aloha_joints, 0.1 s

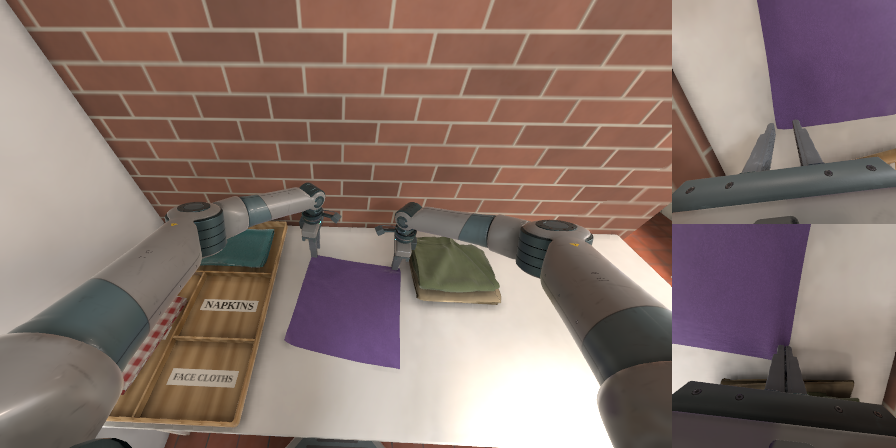R joints 68 26 -99 68 78 -66 -36, 681 -204 824, 0 0 -100, 99 -14 0, 1. L joints 70 12 -93 54 78 -73 -54, 720 100 858, -2 0 -100, -99 15 2, 33. Torso joints 863. Base. Head 2 45. Camera 139 2 1590, 70 2 -71, 3 -100 0
[1.216, 0.215, -1.627, 0.944, 1.366, -1.273, -0.949, 0.26, 1.195, 0.459, -1.719, 1.186, 1.356, -1.155, -0.633, 0.01, 0.863, 0.000, 0.000, 0.000, 0.033, 0.786]

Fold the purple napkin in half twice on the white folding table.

[1.191, 0.181, -1.625, 0.859, 1.365, -1.249, -1.006, 0.29, 1.195, 0.459, -1.719, 1.186, 1.355, -1.155, -0.633, 0.00, 0.863, 0.000, 0.000, 0.000, 0.032, 0.786]
